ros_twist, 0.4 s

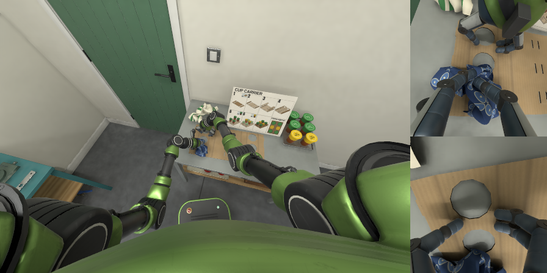R 639 -67 784, 1 0 -100, -34 -94 -1, 48, tips 0 -33 130, 12 32 130, -12 32 131. L 545 -7 844, 48 -27 -83, -31 -94 13, 5, tips 0 -3 143, 12 -12 151, -12 -37 146. Base. Head -6 60. Camera 98 -6 1684, 50 -5 -87, -10 -99 0

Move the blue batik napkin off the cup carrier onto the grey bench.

right_twist: {linear: {x: 0.000, y: 0.000, z: 0.000}, angular: {x: 0.00, y: 0.00, z: 0.00}}
right_gripper: {position: 0.050}
right_thumb: {thumb_x: 0.000, thumb_y: 0.000, thumb_z: 0.000}
right_index: {index_x: 0.000, index_y: 0.000, index_z: 0.000}
right_middle: {middle_x: 0.000, middle_y: 0.000, middle_z: 0.000}
left_twist: {linear: {x: -0.003, y: -0.005, z: 0.023}, angular: {x: -0.01, y: -0.12, z: 0.01}}
left_gripper: {position: 0.000}
left_thumb: {thumb_x: 0.000, thumb_y: 0.000, thumb_z: 0.000}
left_index: {index_x: 0.000, index_y: 0.000, index_z: 0.000}
left_middle: {middle_x: 0.000, middle_y: 0.000, middle_z: 0.000}
cmd_vel: {linear: {x: 0.000, y: 0.000}, angular: {z: 0.000}}
head: {pan: 0.00, tilt: 0.00}
